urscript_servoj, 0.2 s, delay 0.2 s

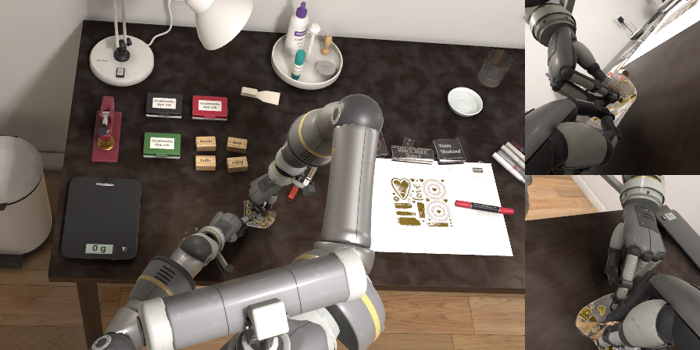R joints -27 133 -16 99 21 32 52, 495 -418 787, -14 -13 -98, 42 89 -17, 0, tips 12 35 106, 16 44 106, 4 43 107, -11 38 103, -23 40 91. L joints 74 -9 -88 70 50 -25 -1, 513 -335 754, 6 -37 -93, -16 91 -38, 0, tips 27 -65 80, 24 -91 103, 5 -33 54, -8 -32 50, -18 -32 46. Torso joints 166. Camera -20 426 2360, 31 -48 -82, -72 -68 12
servoj([-0.4711, 2.3190, -0.2734, 1.7291, 0.3608, 0.5524, 0.9049]) # right
rq_move(255) # right
set_thumb([0.012, 0.035, 0.106]) # right
set_index([0.016, 0.044, 0.106]) # right
set_middle([0.004, 0.043, 0.107]) # right
set_ring([-0.011, 0.038, 0.103]) # right
set_little([-0.023, 0.040, 0.091]) # right
servoj([1.2977, -0.1504, -1.5293, 1.2193, 0.8800, -0.4412, -0.0108]) # left
rq_move(255) # left
set_thumb([0.027, -0.065, 0.080]) # left
set_index([0.024, -0.091, 0.103]) # left
set_middle([0.005, -0.033, 0.054]) # left
set_ring([-0.008, -0.032, 0.050]) # left
set_little([-0.018, -0.032, 0.046]) # left
set_torso([0.166])

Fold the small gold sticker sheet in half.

servoj([-0.4620, 2.3120, -0.2779, 1.7407, 0.3821, 0.5277, 0.9266]) # right
rq_move(254) # right
set_thumb([0.015, 0.057, 0.097]) # right
set_index([0.017, 0.031, 0.101]) # right
set_middle([0.004, 0.036, 0.103]) # right
set_ring([-0.011, 0.038, 0.102]) # right
set_little([-0.023, 0.040, 0.092]) # right
servoj([1.2893, -0.1612, -1.5412, 1.1873, 0.8948, -0.4174, -0.0308]) # left
set_thumb([0.027, -0.066, 0.079]) # left
set_index([0.024, -0.092, 0.102]) # left
set_middle([0.004, -0.033, 0.054]) # left
set_ring([-0.008, -0.032, 0.049]) # left
set_little([-0.019, -0.031, 0.046]) # left
